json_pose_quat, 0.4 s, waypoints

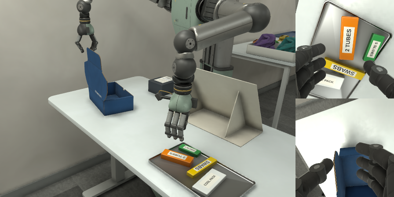R 623 -200 1016, 0 0 -100, -99 -13 0, 34, tips 0 -27 145, 23 25 146, 0 25 147, -23 25 147. L 422 608 888, 0 0 -100, -75 -67 0, 57, tips 0 38 145, 23 -37 146, 0 -37 146, -23 -37 146. Base. Camera 822 1363 1361, -32 -87 -38, -94 34 2
{"right": {"position": [0.623, -0.200, 1.016], "rotation": [0.000, 0.751, -0.661, -0.003], "gripper": 0.034, "thumb": [0.000, -0.027, 0.145], "index": [0.023, 0.025, 0.146], "middle": [0.000, 0.025, 0.147], "ring": [-0.023, 0.025, 0.147]}, "left": {"position": [0.422, 0.608, 0.888], "rotation": [0.001, 0.913, -0.408, 0.000], "gripper": 0.057, "thumb": [0.000, 0.038, 0.145], "index": [0.023, -0.037, 0.146], "middle": [0.000, -0.037, 0.146], "ring": [-0.023, -0.037, 0.146]}, "base": [0.000, 0.000, 0.000]}

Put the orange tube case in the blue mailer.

{"right": {"thumb": [0.000, -0.027, 0.144], "index": [0.023, 0.024, 0.146], "middle": [0.000, 0.025, 0.146]}, "left": {"position": [0.421, 0.596, 0.785], "rotation": [0.000, 0.916, -0.402, -0.002], "gripper": 0.058, "ring": [-0.023, -0.037, 0.147]}}
